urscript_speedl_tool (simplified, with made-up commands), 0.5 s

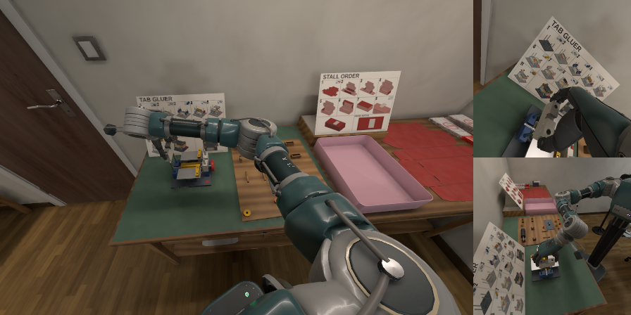R -282 446 463, 3 100 1, -9 0 100, 76, tips 15 2 125, 24 93 126, 6 93 125, -11 43 56, -22 42 51. Base. Head -30 47. Camera 620, 0 73 68, 100 0 0

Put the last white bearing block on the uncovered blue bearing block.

speedl(in_tool([0.000, 0.001, 0.015, 0.00, 0.00, 0.00]), a=5)
rq_move(94)
set_thumb([0.000, 0.005, 0.000])
set_index([-0.001, -0.003, 0.000])
set_middle([0.000, -0.002, 0.000])
set_ring([0.000, 0.000, 0.000])
set_little([0.000, 0.000, 0.000])
set_base([0.000, 0.000, 0.000])
set_head([0.00, 0.00])
